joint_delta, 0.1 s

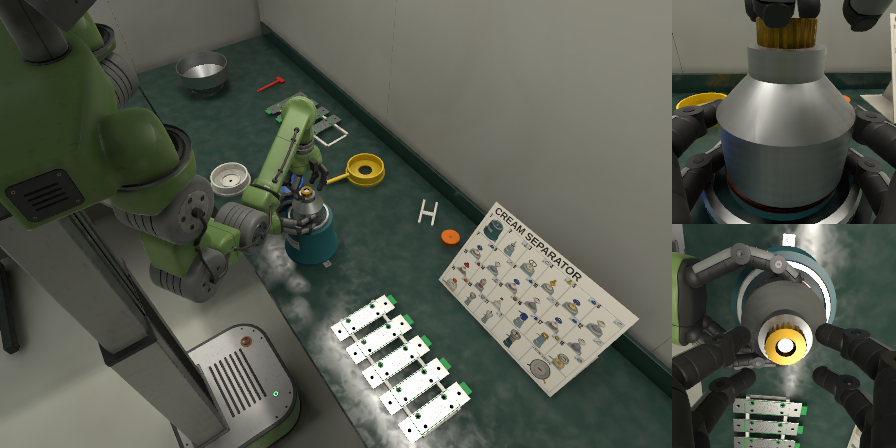R joints -32 -6 63 59 113 156 139, 449 35 1047, 0 0 -100, 99 11 0, 46, tips 18 -31 147, 18 31 147, -18 31 147, -18 -31 147. L joints -48 -32 13 91 65 48 8, 442 41 958, 99 -13 -10, -13 -99 0, 78, tips 18 48 147, 18 -46 146, -18 -46 145, -18 48 145. Torso joints 840. Base. Camera 58 -735 1919, 34 54 -77, 83 -55 -2

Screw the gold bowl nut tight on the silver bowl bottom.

R493493521468538456431499t500500500i500501501m500501500r500500500 L500507493495495501508485t500484499i500525496m500525496r500473495 T504 B500500500
